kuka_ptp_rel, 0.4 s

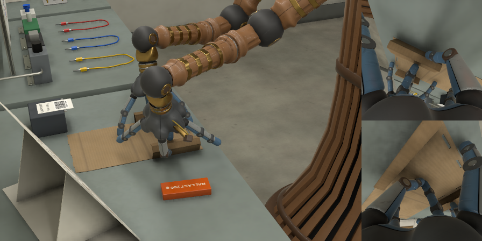R joints 15 31 -41 78 32 -94 -60, 717 -39 19, 1 24 -97, 3 97 25, 0, tips 0 -3 177, 116 0 177, 0 9 180, -115 0 177. L joints -34 50 71 67 -30 -109 -140, 722 127 47, -19 -39 -90, 39 81 -43, 32, tips 0 26 179, 144 0 160, -1 -26 180, -144 0 159. Torso joints 463. Base. Camera 1084 1423 847, -26 -84 -47, -95 32 -4

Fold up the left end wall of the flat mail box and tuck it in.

R: PTP_REL {A1 0.02, A2 -0.03, A3 0.00, A4 0.06, A5 -0.01, A6 -0.02, A7 0.00}
R: GRIP(0.6)
L: PTP_REL {A1 7.68, A2 2.40, A3 -5.25, A4 -13.20, A5 -0.72, A6 -2.20, A7 -8.36}
L: GRIP(29.7)
L: SET_thumb({thumb_x 0.0, thumb_y -1.3, thumb_z -0.8})
L: SET_middle({middle_x 0.8, middle_y 0.0, middle_z -1.0})
